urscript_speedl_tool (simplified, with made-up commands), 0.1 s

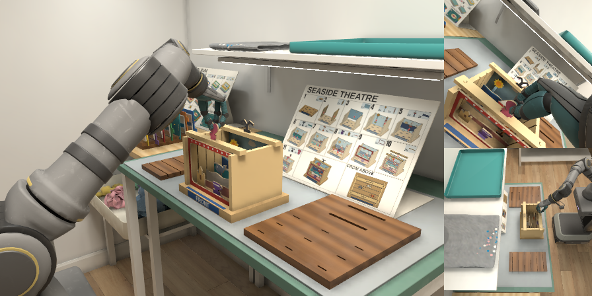R -30 227 943, 0 99 16, 82 -9 57, 0, tips 13 36 104, 17 46 106, 3 47 105. Base. Camera 445, -1 29 96, 100 2 0

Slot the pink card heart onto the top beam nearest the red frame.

speedl(in_tool([0.010, -0.002, 0.019, -0.01, -0.26, -0.03]), a=5)
rq_move(255)
set_thumb([0.000, 0.000, 0.000])
set_index([0.000, 0.000, 0.000])
set_middle([0.000, 0.000, 0.000])
set_base([0.000, 0.000, 0.00])
